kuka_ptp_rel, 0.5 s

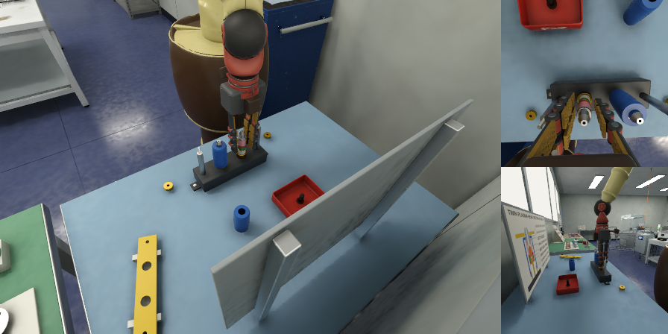R joints 33 10 38 104 0 29 -25, 427 -253 911, 0 0 -100, -13 -99 0, 34. Torso joints 258. Camera 785 -570 1377, -46 45 -76, 67 74 4

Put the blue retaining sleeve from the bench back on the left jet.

PTP_REL {A1 -0.14, A2 -3.16, A3 -1.83, A4 1.27, A5 -0.40, A6 3.40, A7 -3.54}
GRIP(49.0)
